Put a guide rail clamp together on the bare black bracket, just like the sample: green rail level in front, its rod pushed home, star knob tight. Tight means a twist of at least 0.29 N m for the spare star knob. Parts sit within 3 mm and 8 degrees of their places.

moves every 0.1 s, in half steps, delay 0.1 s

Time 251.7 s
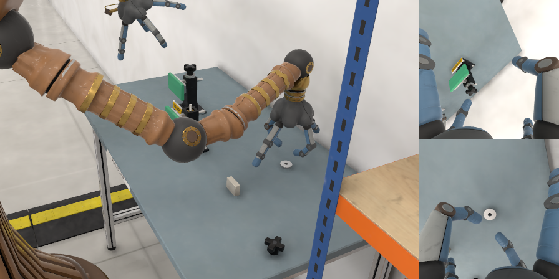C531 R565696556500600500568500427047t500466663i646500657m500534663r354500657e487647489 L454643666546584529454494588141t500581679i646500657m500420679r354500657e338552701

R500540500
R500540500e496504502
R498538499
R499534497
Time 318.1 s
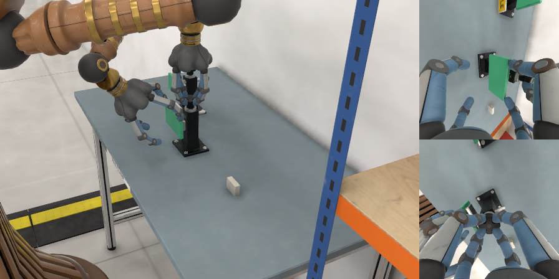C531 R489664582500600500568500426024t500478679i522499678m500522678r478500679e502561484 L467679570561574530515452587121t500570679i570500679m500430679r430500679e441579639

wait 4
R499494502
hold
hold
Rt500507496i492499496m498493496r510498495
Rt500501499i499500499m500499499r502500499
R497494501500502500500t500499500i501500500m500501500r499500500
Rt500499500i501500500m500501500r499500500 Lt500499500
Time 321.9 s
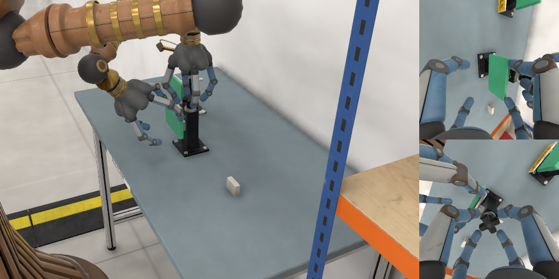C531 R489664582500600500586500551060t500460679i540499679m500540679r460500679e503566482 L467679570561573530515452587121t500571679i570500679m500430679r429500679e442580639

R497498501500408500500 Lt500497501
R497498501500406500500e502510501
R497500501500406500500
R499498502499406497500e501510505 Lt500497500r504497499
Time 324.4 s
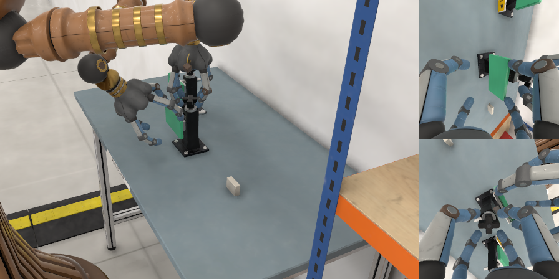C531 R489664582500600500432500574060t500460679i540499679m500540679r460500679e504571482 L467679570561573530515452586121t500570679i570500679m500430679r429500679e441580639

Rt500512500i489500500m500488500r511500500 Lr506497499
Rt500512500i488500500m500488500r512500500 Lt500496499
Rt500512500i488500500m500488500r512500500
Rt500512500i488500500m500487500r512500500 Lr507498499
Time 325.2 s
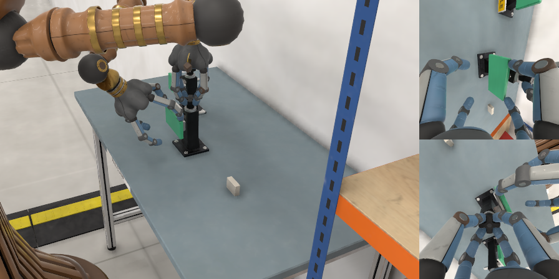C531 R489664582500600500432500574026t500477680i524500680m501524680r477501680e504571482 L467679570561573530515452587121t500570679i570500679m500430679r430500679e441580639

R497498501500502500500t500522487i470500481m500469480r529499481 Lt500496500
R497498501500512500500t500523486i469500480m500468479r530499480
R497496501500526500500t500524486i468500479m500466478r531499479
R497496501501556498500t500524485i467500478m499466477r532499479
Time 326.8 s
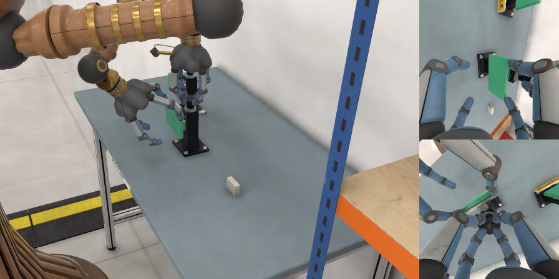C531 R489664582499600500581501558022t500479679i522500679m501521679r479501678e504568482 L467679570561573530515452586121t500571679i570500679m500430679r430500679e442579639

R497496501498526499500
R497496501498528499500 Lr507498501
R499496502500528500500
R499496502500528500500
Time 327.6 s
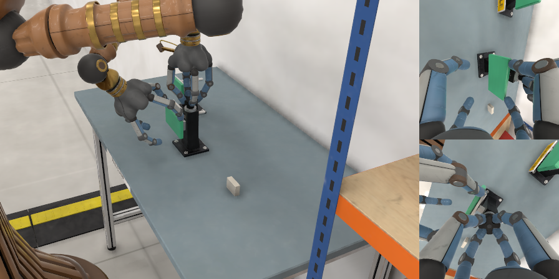C531 R489664582500600501598500520022t500479679i521500678m501521679r479501678e503566483 L467679570561573530515452586121t500571679i570500679m500430679r430500680e441579639

R499496502498526499500i467502478r531497479
R499496502500528500500 Lr506497499
R499496502500528500500
R497496501500528500500
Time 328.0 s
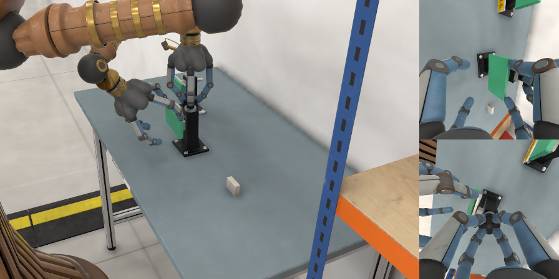C531 R489664582500600500600500500022t500479679i521500678m501521679r479500678e503565483 L467679570561573530515452586121t500571679i570500679m500430679r430500679e441579639

R497496501500528500500e499494506
R499496502498528499500
R499496502498528499500 Lt500495500
R497496501500528500500
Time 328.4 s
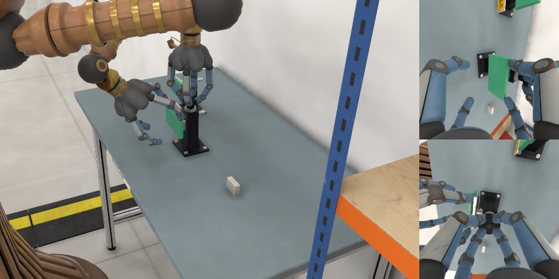C531 R489664582500600500598500479022t500479679i521500678m500521679r479500678e503564484 L467679570561573530515452586121t500571679i570500679m500430679r430500679e441579639

R497496501500528500500
R499496502500528500500 Lt500495500
R499496502500526500500e499494506
R497496501500528500500 Lr506496500
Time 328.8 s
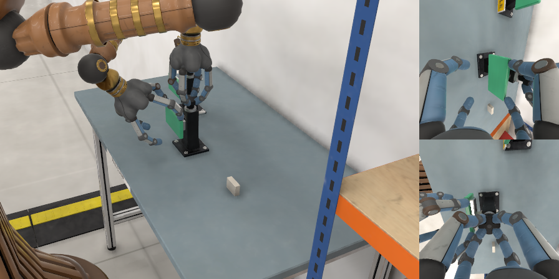C531 R489664582499600500591501459022t500479679i521500678m500521679r479500678e503563483 L467679570561573530515452586121t500570679i570500679m500430679r430501679e441579639

R497496501498534499500
R497496501498540499500
R497496501500542500500
R497496501500540500500e499494506
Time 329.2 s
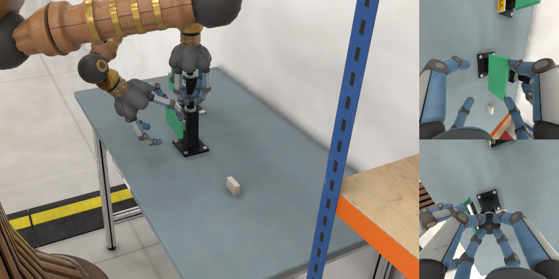C531 R489664582500600500577500436022t500479679i521500678m500521679r479500678e503562484 L467679570561573530515452586121t500570679i570500679m500430679r430500679e441579639

R497496501500540500500
R497496501500540500500
R497496501500532500500
R497496501500522500500
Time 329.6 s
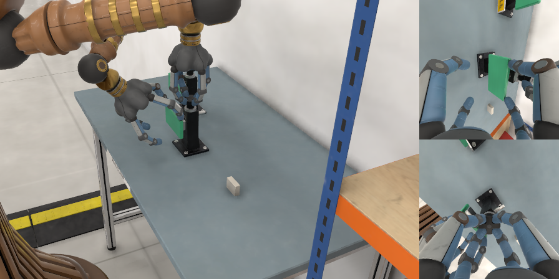C531 R489664582500600500555500416022t500479679i521500678m500521679r479500678e502561484 L467679570561573530515452586121t500570679i570500679m500430679r430500679e442579639

hold
R499496502500504500500 Lr506495500
hold
Rm496467478r531495479
Rt500517490i476502486m497476486r522496487
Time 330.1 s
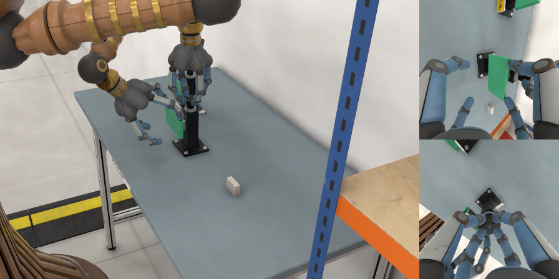C531 R489664582500600500549500413023t500479679i522499679m502522679r479501678e502561484 L467679570561573530515452586121t500570679i570500679m500430679r430500679e442579639

Rt500505498i493501497m499493497r507499497
Rt500499500i501500500m500501500r499500500
Rt500499500i501500500m500501500r499500500
Rt500498499i501500499m500501499r498500499
Rt500498499i502500499m500502499r498499499
Rt500494499i506501499m499506499r494499499
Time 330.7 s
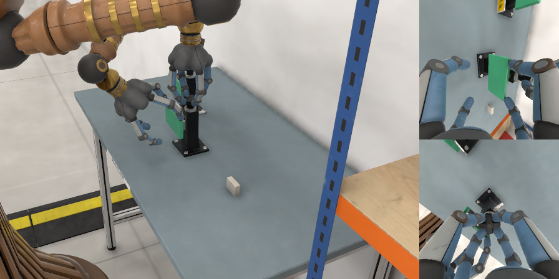C531 R489664582500600500549501413029t500476679i525499679m502524679r476502678e502561484 L467679570561573530515452586121t500570679i570500679m500430679r430500679e442579639

Rt500488500i513501500m498512500r487498500
Rt500482499i515501500m498516500r481498500
Rt500488500i510500501m499511501r488499501
Rt500496500r495500501
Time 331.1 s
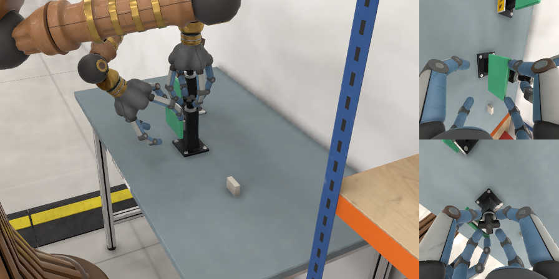C531 R489664582500600500548501413060t500459678i539500678m500539679r460500678e502561484 L467679570561573530515452586121t500570679i570500679m500430679r430500679e442579639

hold
R497500501498498499500e500496504
R497498501498488499500e499498509
R499498502500470500500
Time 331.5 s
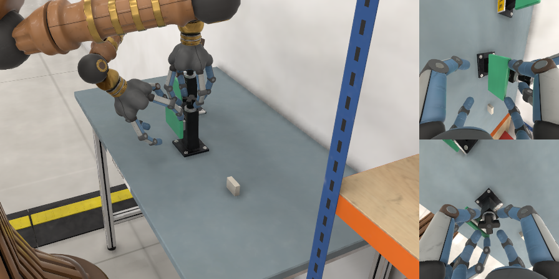C531 R489664582500600500552500414060t500460679i540500679m500540679r460500679e502560485 L467679570561573530515452586121t500570679i570500679m500430679r430500679e442579639

R499498502500442500500e503512499
R497500501500418500500
R497498501500408500500e504516498
R497498501500406500500
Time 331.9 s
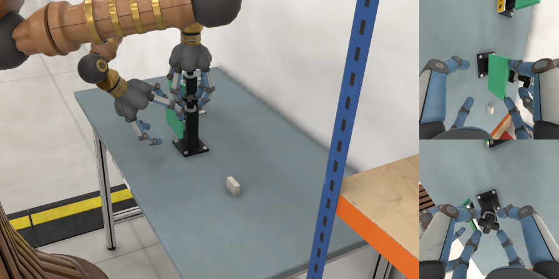C531 R489664582500600500590500456060t500460679i540500679m500540679r460500679e503563484 L467679570561573530515452586121t500570679i570500679m500430679r430500679e442579639

R497498501500406500500e503514499
R497500501500406500500 Lt500496500
R499500502501406498500e503514499
R497500501500406500500 Lr507497499
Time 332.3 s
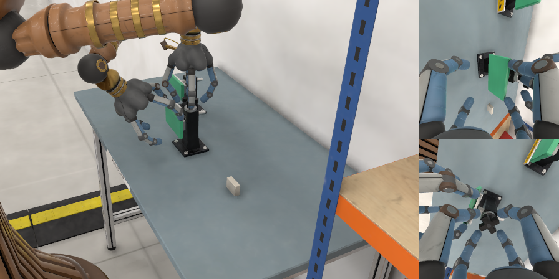C531 R489664582500600500596500527060t500460679i540500679m500540679r460500679e503566483 L467679570561573530515452586121t500570679i570500679m500430679r430500679e442579639

R497498501500408500500e502510501
R497498501500408500500
R497498501498406499500e502514504 Lr507497500
R497500501500406500500e501512505
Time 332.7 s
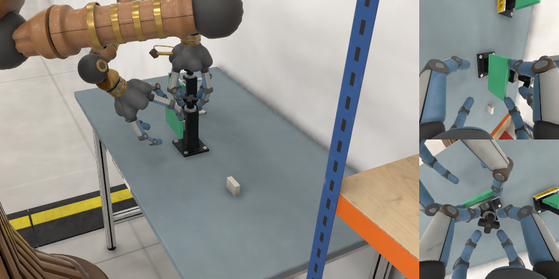C531 R489664582500600500555500584060t500460679i540500679m500540679r460500679e504568482 L467679570561573530515452586121t500570679i570500679m500430679r430500678e442579639

R499500502500406500500
R499498502501406498500e502512501
R497498501501408498500 Lr506496500
R497500501500408500500e502512501
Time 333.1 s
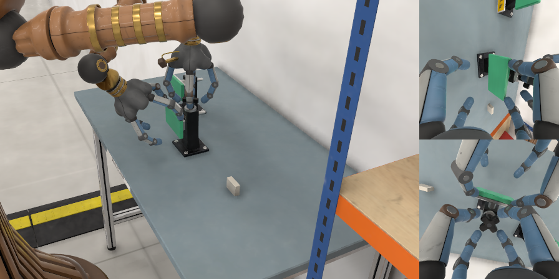C531 R489664582500600501485499599060t500460679i540500679m500540679r460500679e504570481 L467679570561573530515452586121t500570679i570500679m500430679r430500679e442579639

R496500502498422499500
R496498502498458499500
R497498501500488500500
R497498501 Lr506496501
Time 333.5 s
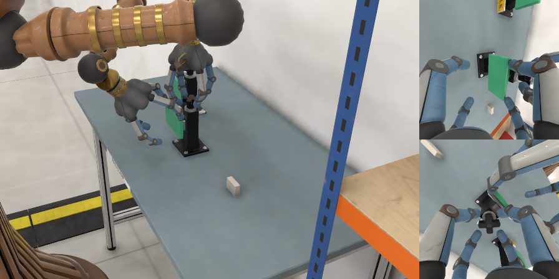C531 R489664582500600500450500587060t500460679i540500679m500540679r460500679e504571482 L467679570561573530515452586121t500570679i570500679m500430679r430500679e442579639

hold
hold
Rt500505500i494500500m500494500r505500500 Lr505496500
Rt500510500i489500500m500488500r511500500
Rt500511500i487500500m500487500r512500500
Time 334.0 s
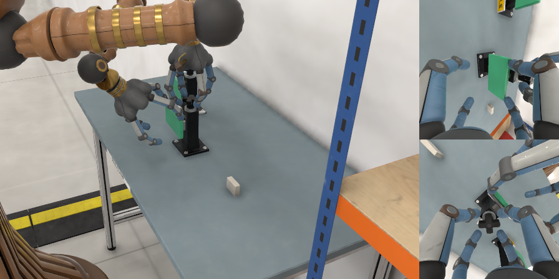C531 R489664582500600500451500587055t500463679i537500679m500537679r462500679e504571482 L467679570561573530515452586121t500570679i570500679m500430679r430500679e442579639

Rt500511501i487500500m500487500r512500500
Rt500511500i487500499m500486499r513500499
Rt500512500i493501499m500493499r512500500 Lr505496499
Rt500504497i492501495m499492495r506500496
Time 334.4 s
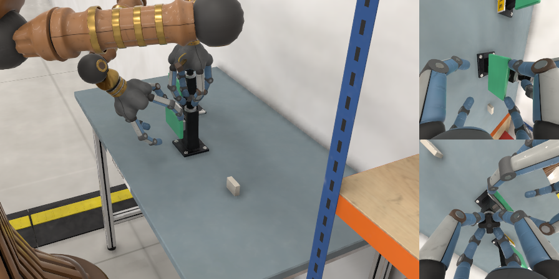C531 R489664582500600500451500587027t500476680i524499680m501523681r477501680e504571481 L467679570561573530515452586121t500570679i570500679m500430679r430500679e442579639

Rt500511491i480501487m498480487r517499488
Rt500519486i469501479m498469479r527498480
Rt500521487i468502479m498468479r529499481
R497494501500508500500
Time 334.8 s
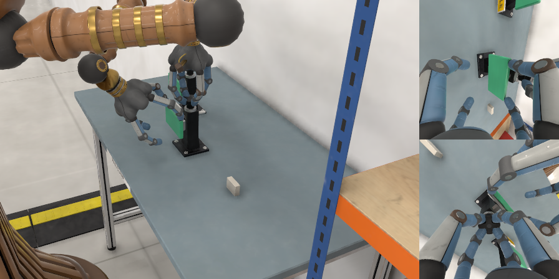C531 R489665582500600500450500587023t500478677i522498678m502521678r479501677e504572482 L467679570561573530515452586121t500570679i570500679m500430679r429500679e442579639

R497494501500520500500m498470480r528499482
R497494501501524498500r527498482e499494506
R497494501501520498500i468504480m495470480 Lr506497500
R496494500500518500500m493470480r526495483
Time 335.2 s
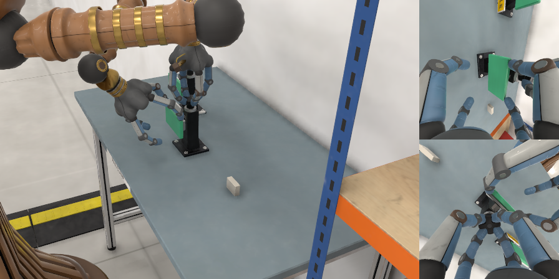C531 R489665582500600500461500592023t500478677i523497678m505521678r480503676e504571482 L467679570561573530515452586121t500570679i570500679m500430679r429500679e442579639

R496494500500518500500i468506479m492470480r525494483
R497498501500496500500 L497498501500500500500r507496500
Ri467508479m489470480r524491484 Lt500496500
R496498500501500498500
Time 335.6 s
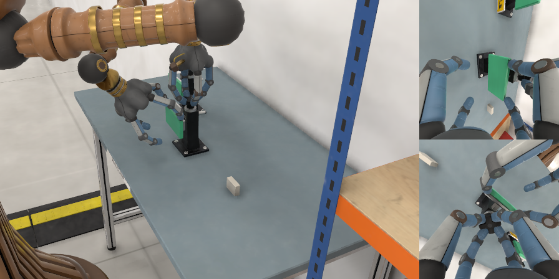C531 R489665582499600500460500592023t500478677i523496678m505521677r481503676e504572482 L468679570562572531514451586119t500568679i570500679m500430679r433498679e442579638

Lt500499500r502499500
Rt501520488i467509479m489470480r524492484 Lr502500500
Lt500499500r501500500
Rt501520488r524491484 Lt500500499r500501500
Rt501512493i479504488m493481489r515496491 Lt500501500
Rt500502499i496501499m499496499r503499499 Lr499501500
Rt500499500i501500500m500501500r499500500
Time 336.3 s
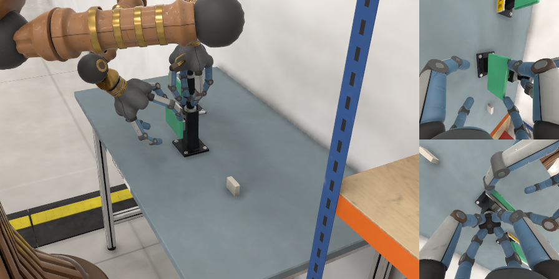C531 R489665582500600501460499592024t500478677i523497678m505521678r480503676e504571481 L468679570562573530515452586120t500569679i570500679m500430679r432499679e442579639

Rt500499500i501500500m500501500r499500500 Lr499500500
Rt500498499i501501499m499502499r498499499 Lr499500500
Rt500498500i502501500m499502500r498499500 Lt500501500r499500500
Rt500491500i508502500m497510500r490498501 Lr499500500
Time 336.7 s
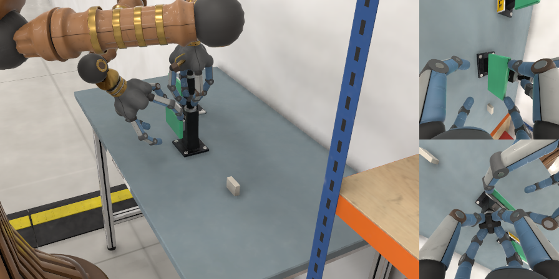C531 R490664582500600501461499592029t500475677i526496678m506523678r478504676e504571481 L467679570562573530515452586120t500569679i570500679m500430679r431500679e442579639

Rt500484501i516504500m495518501r481497502
Rt500477501i520504500m494522501r474496502 Lr499499500
Rt500485501i515502500m497516501r482498501
Rt500494500m499508500r492499500
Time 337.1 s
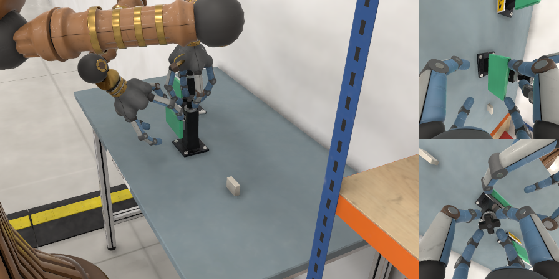C531 R489664582500600501462499592072t500453679i545500678m500545679r455500679e504571481 L467679570561573530515452586121t500570679i570500679m500430679r429500679e442579639

Rt500501500i502500500m500502500r499500500
R497494501
R497484501
R497474501
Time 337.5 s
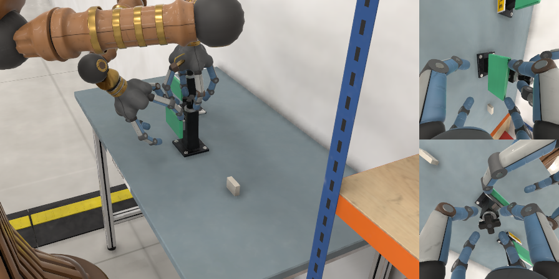C531 R489663582500600501462499592073t500453679i547500678m500547679r453500679e504571481 L467679570561573530515452586121t500570679i570500679m500430679r429500679e442579639

R497464501e497482501 Lr501500500
R497466501e496478502
R496480502
hold
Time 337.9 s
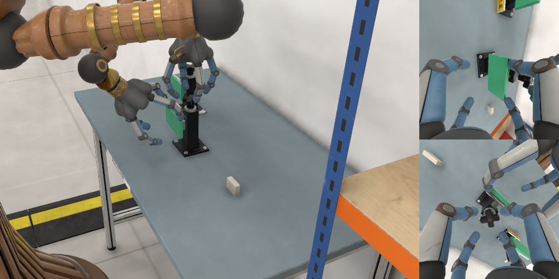C531 R489657582500600501462499592073t500454679i547500678m500547679r453500679e503566481 L467679570561573530515452586121t500571679i570500679m500430679r429500679e442579639

hold
hold
R498482499502500497500 L496492500
R497464498506500490500 L492484498
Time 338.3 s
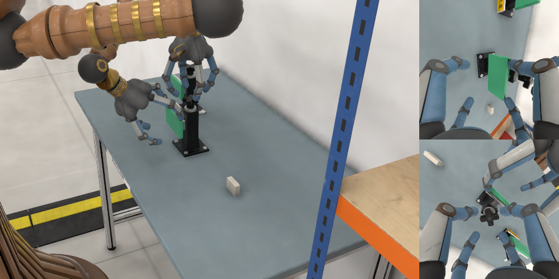C531 R490656582501600501462499592073t500454679i547500678m500547679r454500679e503566480 L467678570561573530515452586121t500571679i570500679m500430679r429500679e441579639

R498458496512500484500 L489476496
R497460494516500479500 L487476495
R499464490518500476500 L485480494
R504464489519500474500e487468454 L480486495
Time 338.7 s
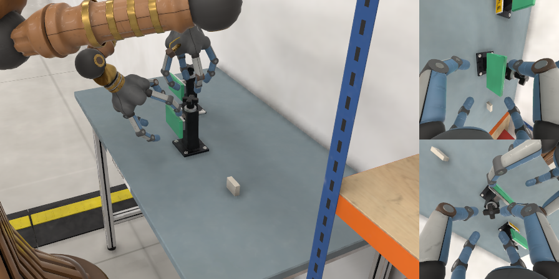C531 R490647581516598513462494592073t500454679i547500678m500547679r454500679e501559472 L465674569561573530515452586121t500571679i570500679m500430679r430500679e441577639

R509462484519500474500e485470454 L472492505498498503500
R511462481519500474500e484478447 L462500517496496511500
R515462474519500474500e482484439 L447504532493492519500
R521460468519500474500e479488432 L435506545491490523500
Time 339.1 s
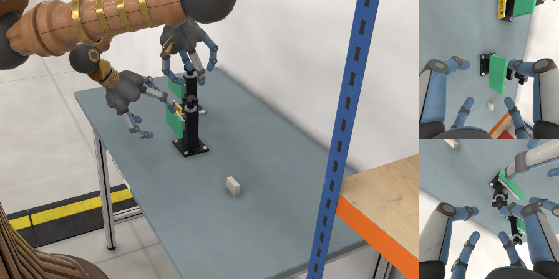C531 R494640578532591525460489591073t500454679i547500678m500547679r454500679e497553460 L458673571556577530516455588121t500570679i570500679m500430679r430500679e439577644

R532458456517500475500e473490422 L433504561490488525500
R541458445511502476500e468490415 L439504573489486524500
R548462440504502486500e464488422 L458502584489484519500
R549468443497502494500e471508430 L476502590491486516500
